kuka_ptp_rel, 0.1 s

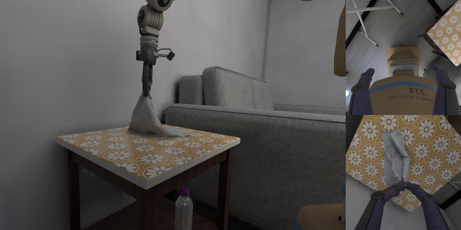R joints -30 136 0 88 -38 33 42, 418 -545 655, 3 -1 -100, 15 99 0, 0, tips 0 -4 146, 0 9 148. L joints 170 -11 -104 82 -66 71 -79, 284 -10 919, 0 0 -100, 0 -100 0, 126, tips 0 75 146, 0 -74 147. Torso joints 208. Camera 386 98 650, -9 -99 -11, -100 9 3

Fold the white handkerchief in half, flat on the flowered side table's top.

R: PTP_REL {A1 1.35, A2 -1.04, A3 0.08, A4 1.97, A5 -0.84, A6 -1.64, A7 2.73}
